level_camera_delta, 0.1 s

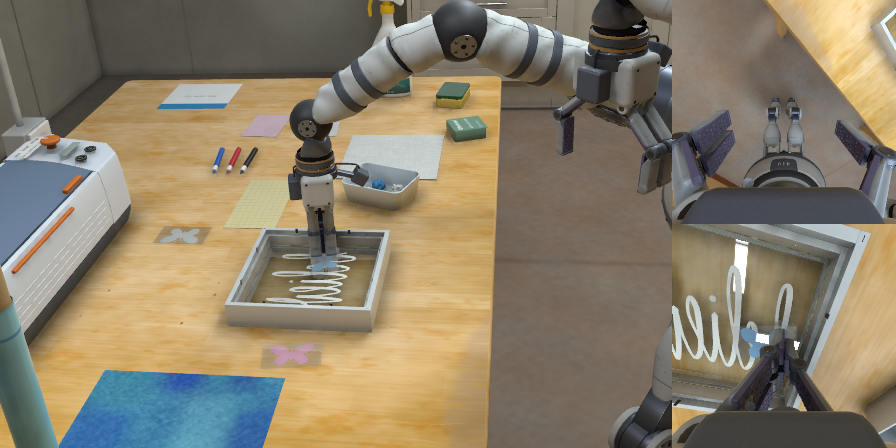R -79 745 1271, 0 100 0, -4 0 100, 0. L 289 466 930, 0 100 0, -57 0 82, 120. Camera 773, -4 48 87, 100 8 0

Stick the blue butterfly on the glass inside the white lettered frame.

R502497499500500500500 L499500500
